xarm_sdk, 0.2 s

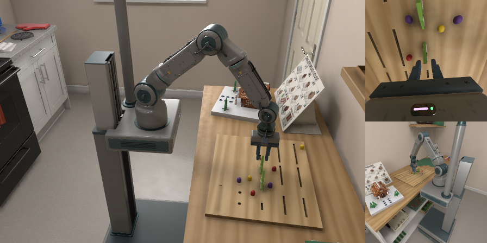R 557 -144 82, 1 0 -100, -100 6 -1, 25. Base. Camera 359 -1272 984, -10 83 -55, 99 11 -1
arm.set_servo_cartesian([557.4, -143.7, 82.4, -179.6, 0.1, -93.3])
arm.set_gripper_position(197)
base.move(0.0, 0.0, 0.0)

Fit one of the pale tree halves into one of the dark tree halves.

arm.set_servo_cartesian([558.2, -142.9, 67.2, -180.3, -0.1, -93.3])
